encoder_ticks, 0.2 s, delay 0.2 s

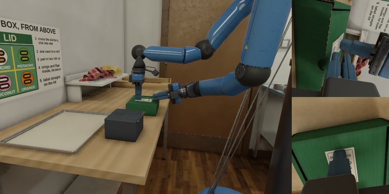R joints -24 30 63 0 -93 11, 567 0 866, 0 0 -100, 21 -98 0, 0. L joints -56 0 75 99 66 10, 481 -17 874, 95 21 -24, 24 5 97, 7. Torso joints 742. Base. Camera 209 850 1100, 34 -91 -24, -93 -35 3
1777,2391,2759,2049,995,2179,0,1413,2054,2902,3177,2799,2157,7,742,0,0,2048

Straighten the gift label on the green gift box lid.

1777,2394,2749,2050,1001,2178,4,1419,1959,3054,3238,2756,2063,18,741,0,0,2048
